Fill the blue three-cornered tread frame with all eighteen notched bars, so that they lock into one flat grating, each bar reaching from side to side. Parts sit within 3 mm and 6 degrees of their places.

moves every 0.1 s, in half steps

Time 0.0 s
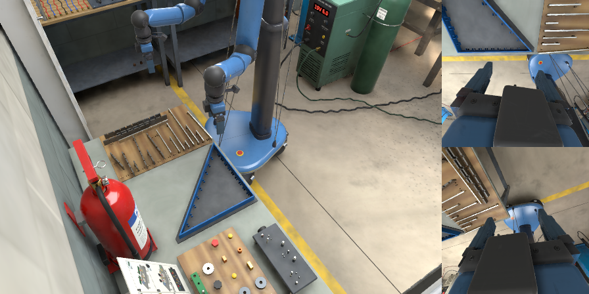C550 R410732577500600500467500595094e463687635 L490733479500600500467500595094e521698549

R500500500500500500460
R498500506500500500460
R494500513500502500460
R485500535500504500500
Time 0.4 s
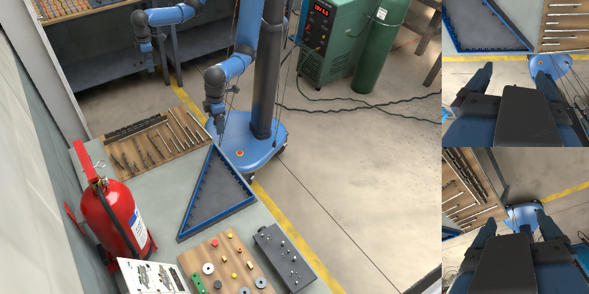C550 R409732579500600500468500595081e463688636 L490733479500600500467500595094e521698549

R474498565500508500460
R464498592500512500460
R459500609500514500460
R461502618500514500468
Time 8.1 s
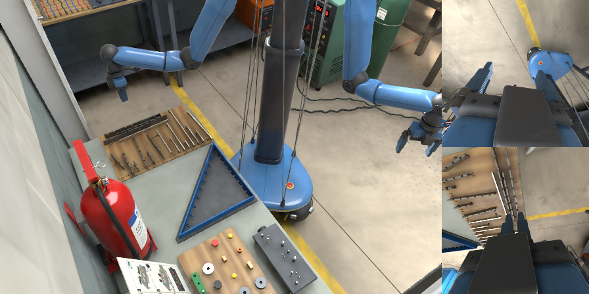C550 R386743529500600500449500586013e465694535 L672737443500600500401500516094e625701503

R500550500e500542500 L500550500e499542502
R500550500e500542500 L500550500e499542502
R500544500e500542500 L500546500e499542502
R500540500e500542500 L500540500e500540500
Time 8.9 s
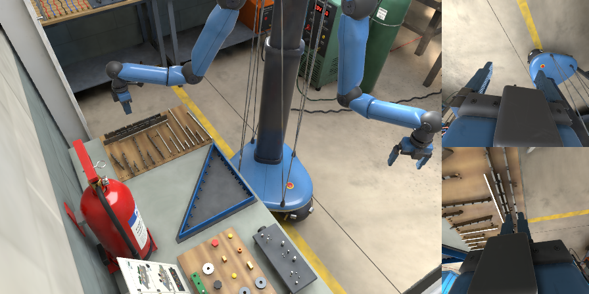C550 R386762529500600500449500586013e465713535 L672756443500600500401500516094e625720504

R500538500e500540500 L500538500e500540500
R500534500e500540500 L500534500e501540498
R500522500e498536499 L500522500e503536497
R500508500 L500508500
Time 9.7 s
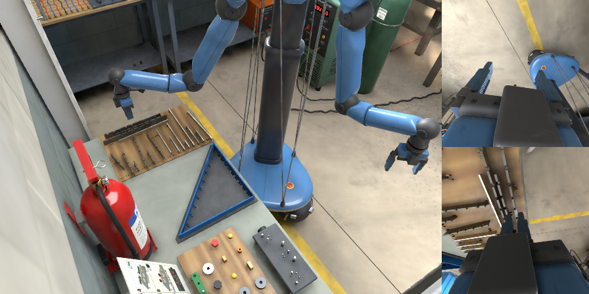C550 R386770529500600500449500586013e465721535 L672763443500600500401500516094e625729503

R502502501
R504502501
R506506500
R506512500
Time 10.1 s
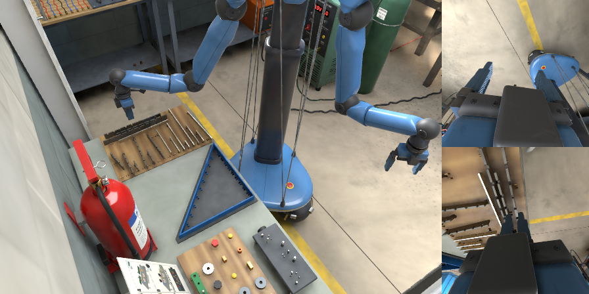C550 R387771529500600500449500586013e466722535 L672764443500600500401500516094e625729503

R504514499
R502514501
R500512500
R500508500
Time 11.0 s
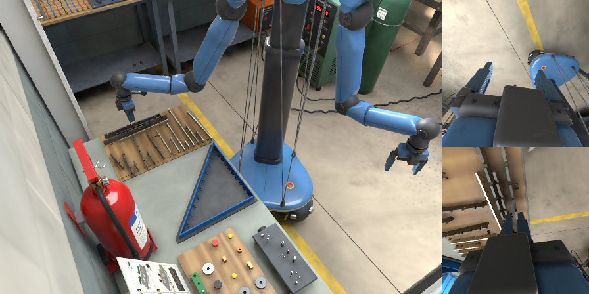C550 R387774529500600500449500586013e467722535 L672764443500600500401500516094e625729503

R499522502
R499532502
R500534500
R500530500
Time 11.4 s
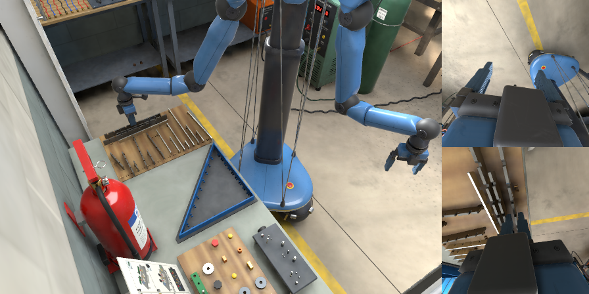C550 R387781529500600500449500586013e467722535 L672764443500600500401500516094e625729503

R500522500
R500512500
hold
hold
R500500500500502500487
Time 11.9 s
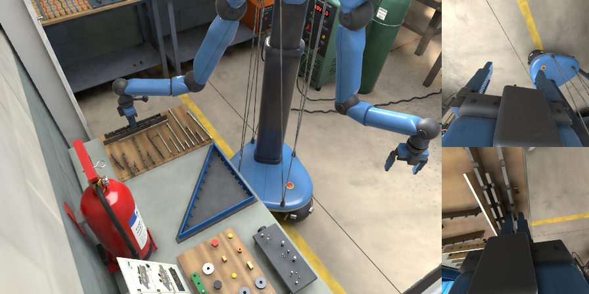C550 R387783529500600500449500586013e467722535 L672764443500600500401500516094e625729503

hold
hold
hold
hold
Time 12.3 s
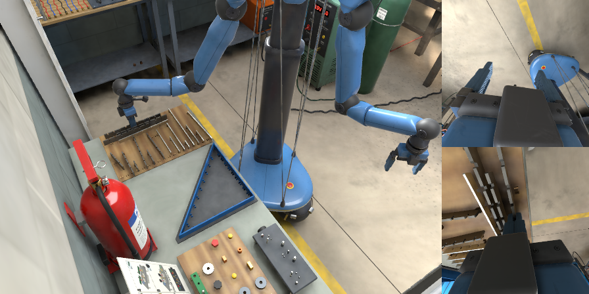C550 R387784529500600500450500587005e467722535 L672764443500600500401500516094e625729503

hold
R500498500
R500490500
R500480500500500500500
R500464500
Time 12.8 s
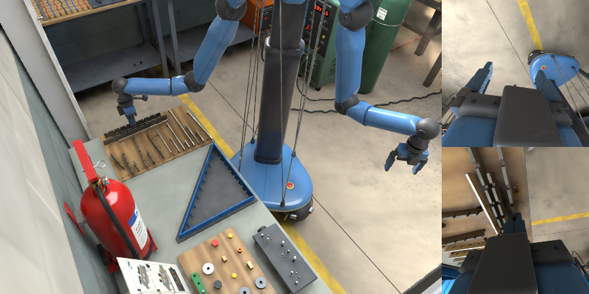C550 R387781529500600500450500587005e467722535 L672764443500600500401500516094e625729503

R500452500
R500458500
R500472500
R500486500
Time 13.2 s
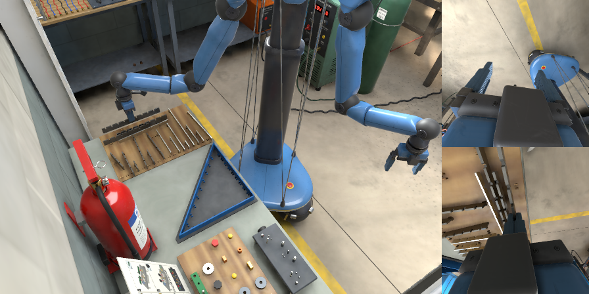C550 R387774529500600500450500587005e467722535 L672764443500600500401500516094e625729503

R500494500
hold
hold
R506492495
R515486486
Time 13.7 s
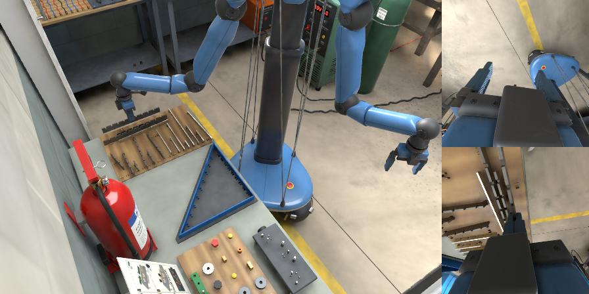C550 R388773528500600500450500587005e467722535 L672763443500600500401500516094e625729503

R531484465
R550484444
R570490425
R579496415
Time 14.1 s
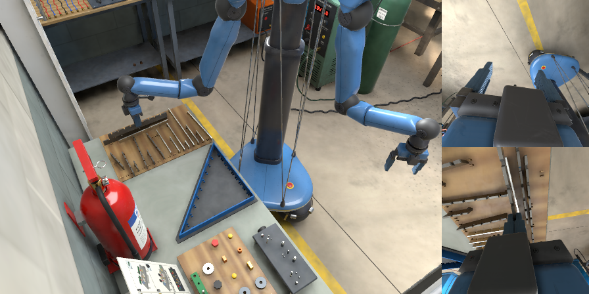C550 R400770515500600501450499587005e476726532 L672764443500600500401500516094e625729503

R585498411
R586498409
R584498408
R583498410498500501500
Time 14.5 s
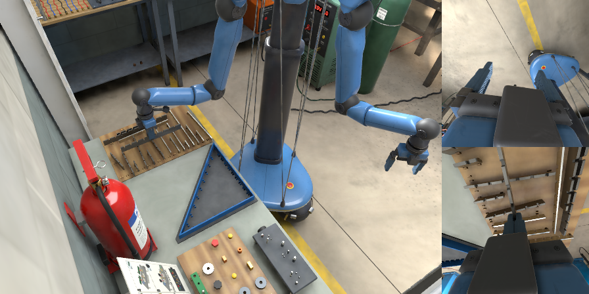C550 R419770495500600501450499587005e488729529 L672764443500600500401500516094e625729503

R584498408
R584498408
R584498408
R584500408
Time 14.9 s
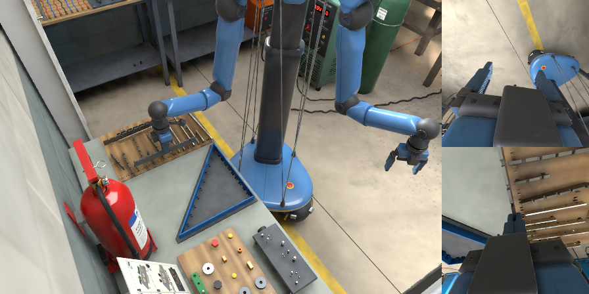C550 R437770474499600500450499587005e495730528 L672764443500600500401500516094e625729503

R582498407498498499500
R580498407
R582498406
R582496406
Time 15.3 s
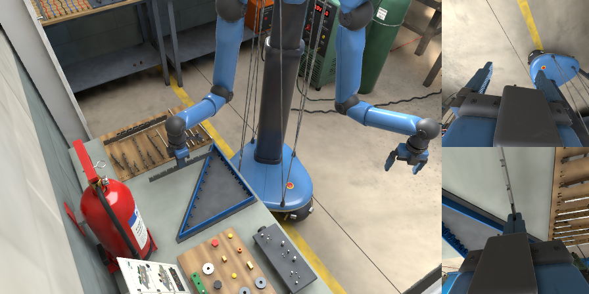C550 R455770454499600500449499586005e496729523 L672764443500600500401500516094e625729503

R582496407
R582496407
R584496406
R582496407
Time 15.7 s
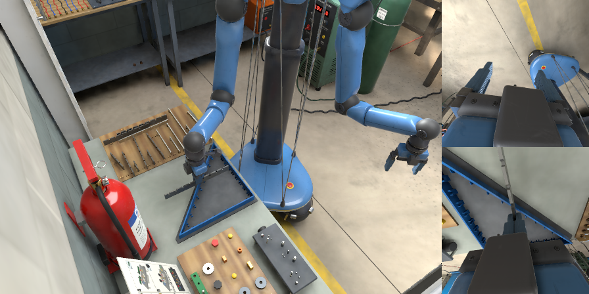C550 R474770434499600500449499586005e497727511 L672764443500600500401500516094e625729503

R580496407
R577496410498500501500
R566498426
R550502444
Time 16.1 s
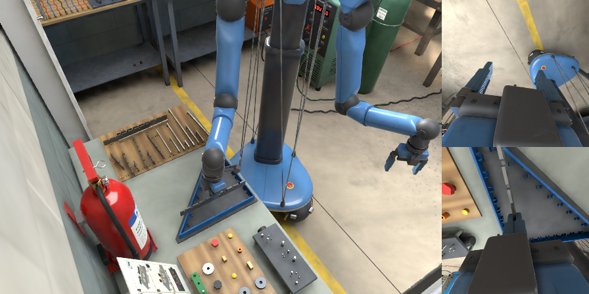C550 R489771417498600499449499586005e500721497 L672764443500600500401500516094e625729503

R527506466
R509508484
R502506494
R500504500
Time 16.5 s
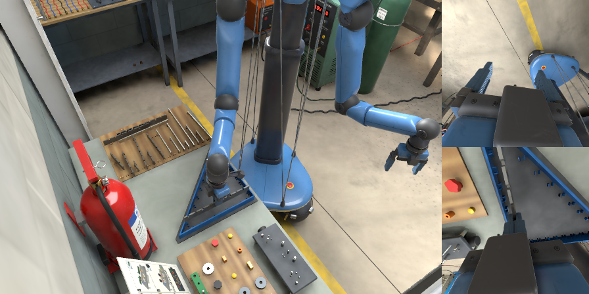C550 R492773413498600499449500586005e501719493 L672764443500600500401500516094e625729503

hold
hold
hold
R499504502
R499512502499498502500
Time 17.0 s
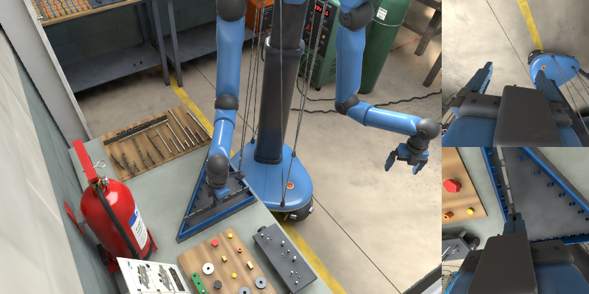C550 R492774413498600499449500586005e501720494 L672764443500600500401500516094e625729503

R499514502
R501510502
R503506503
R507502504
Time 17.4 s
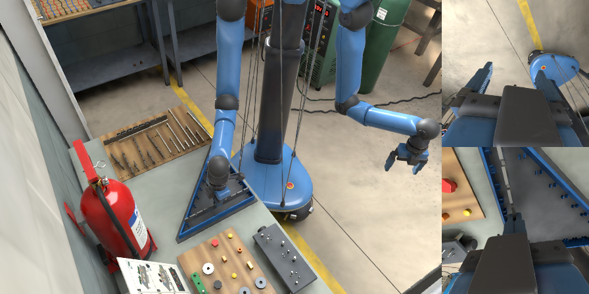C550 R492777414497600499449500586005e501720494 L672764443500600500401500516094e625729503

R505502504501500498500
R501504502501500496500
R499510502503500497500
R498514499
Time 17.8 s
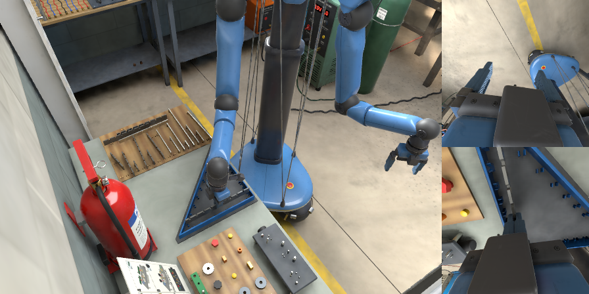C550 R492779414499600500449499586005e501720494 L672764443500600500401500516094e625729503

R498514499501500498500
R499514502
R499514502
R499512502
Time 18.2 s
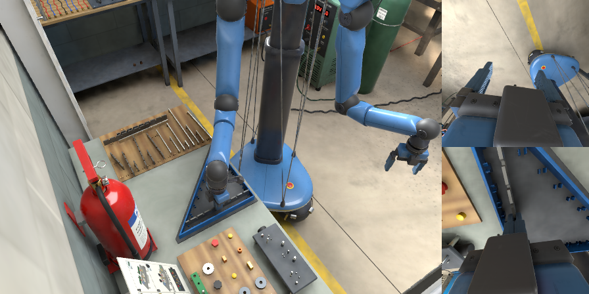C550 R492783414500600500449500586005e501720494 L672764443500600500401500516094e625729503

R500508500
R500504500
R500502500
hold
hold
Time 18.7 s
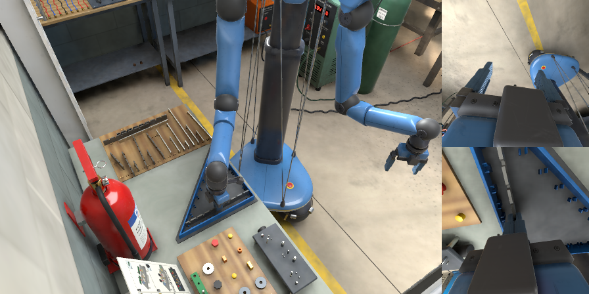C550 R492784414500600500449500586005e501719493 L672764443500600500401500516094e625729503

R500504500499500502514 L500500500
R500504500499500502508
hold
hold
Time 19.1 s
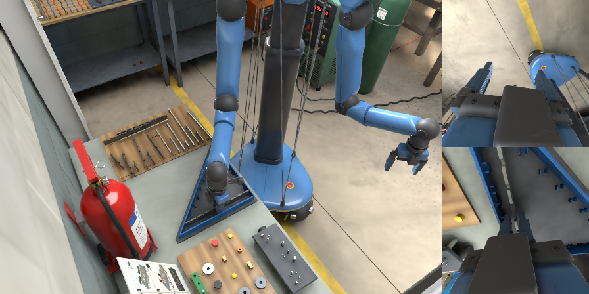C550 R492784414500600500449500586019e501719493 L672764443500600500401500516094e625729503

hold
hold
hold
hold
hold
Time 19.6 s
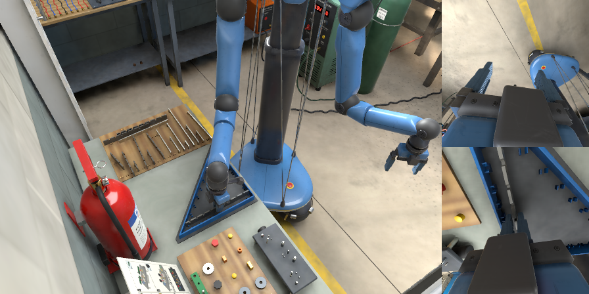C550 R492784414499600500449500586013e501719493 L672764443500600500401500516094e625729503

R500492500
R499482502
R496466505500502500500
R488454511500506500500
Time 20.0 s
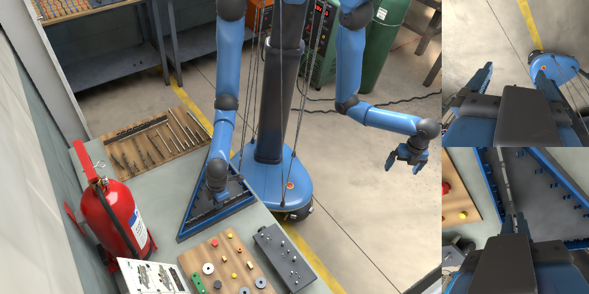C550 R491779415499600500450500587013e501720494 L672764443500600500401500516094e625729503

R467458528501518498500
R443472546501530498500
R420486564500540500500
R407494575502546501500
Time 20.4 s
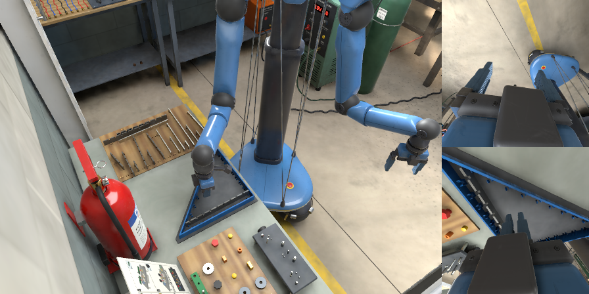C550 R477773426500600500473500596013e498723502 L672764443500600500401500516094e625729503

R403500580502550501500
R404500578500552500500
R403500580500552500500
R403500580502550501500
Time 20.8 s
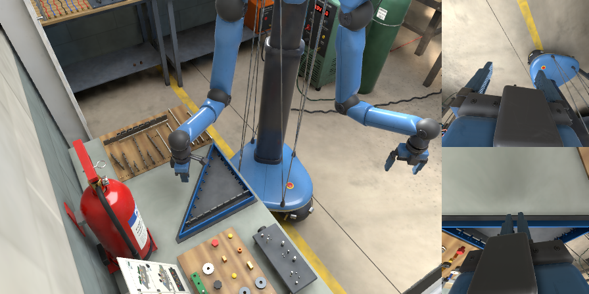C550 R456773443500600500512500599013e493727512 L672764443500600500401500516094e625729503

R403502580502550501500
R402502577502550501500
R403502580502552501500
R403500582499552502500
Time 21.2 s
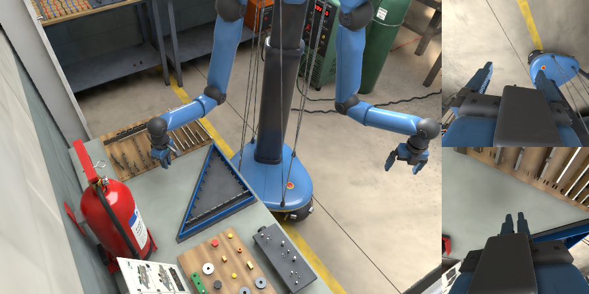C550 R435773461501600500549500587013e489727518 L672764443500600500401500516094e625729503

R401498581499550502500
R401498579502550501500
R401500579502550501500
R404502578502548501500
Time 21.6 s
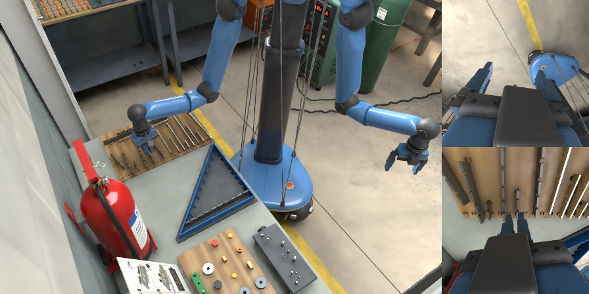C550 R413773479501600500578499563013e481726521 L672764443500600500401500516094e625729503

R420506564502542501500
R440508547499532502500
R464512529499518502500
R484514512501508502500
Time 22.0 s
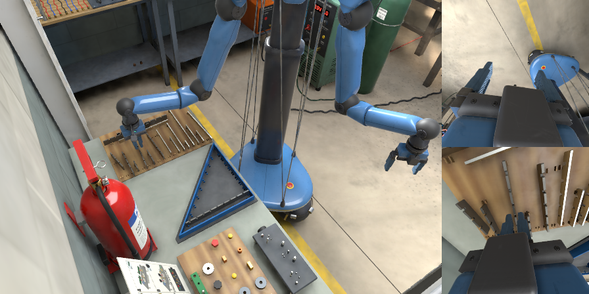C550 R402776488501600499589499546013e474724522 L672764443500600500401500516094e625729503

R495512503
R498508499
hold
hold
hold
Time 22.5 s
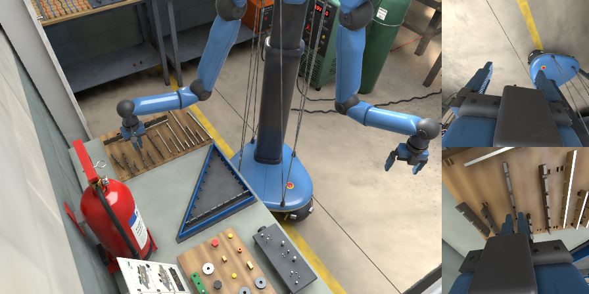C550 R402777488500600500589500546013e474724522 L672764443500600500401500516094e625729503

R500504500
R500510500
R500522500
R500528500
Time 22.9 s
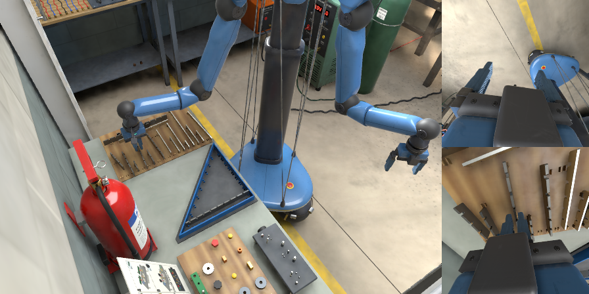C550 R402779488500600500589500546013e474724522 L672764443500600500401500516094e625729503

R500522500
R500512500
R500504500
hold
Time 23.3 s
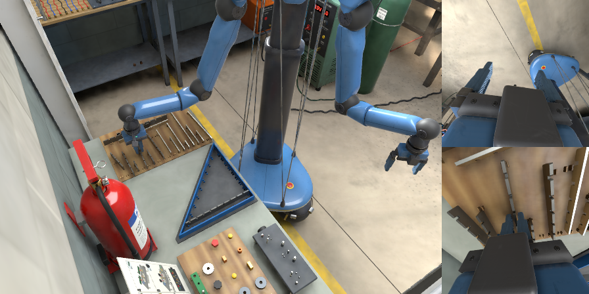C550 R402783488500600500589500546013e474724522 L672764443500600500401500516094e625729503

hold
R500500500500498500487
hold
hold
hold
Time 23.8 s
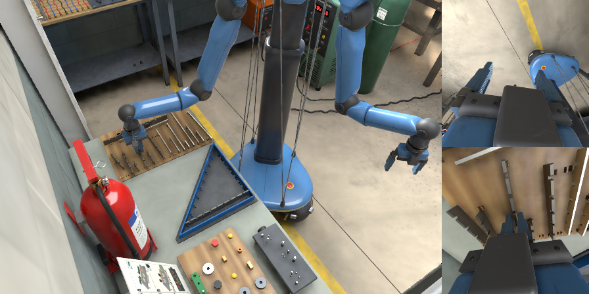C550 R402783488500600500589500546013e474724522 L672764443500600500401500516094e625729503

hold
hold
R500494500
R500486500
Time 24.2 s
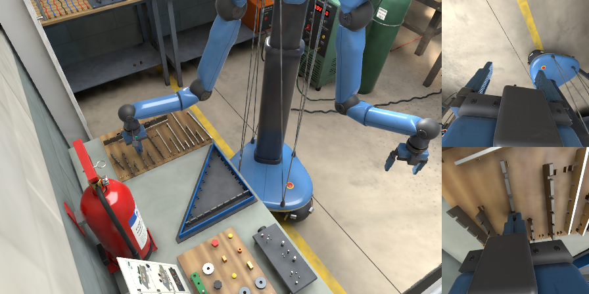C550 R402783488500600500589500546005e474724522 L672764443500600500401500516094e625729503

R498472499
R498458499
R500458500
R502466501
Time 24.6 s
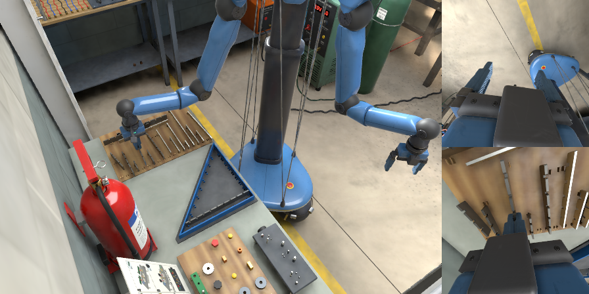C550 R402776488500600500589500546005e474724522 L672764443500600500401500516094e625729503

R499478502
hold
R500498500
hold
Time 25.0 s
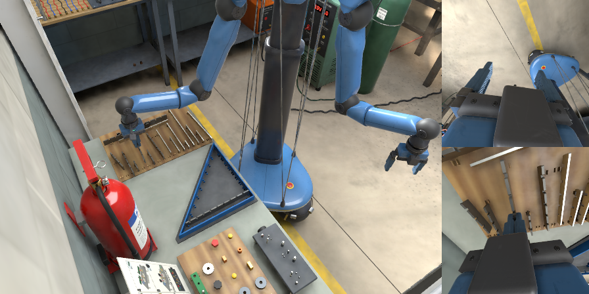C550 R402773488500600500589500546005e473724522 L672764443500600500401500516094e625729503

hold
R507492496500498500500
R517486491500492500500
R542484477500478500500
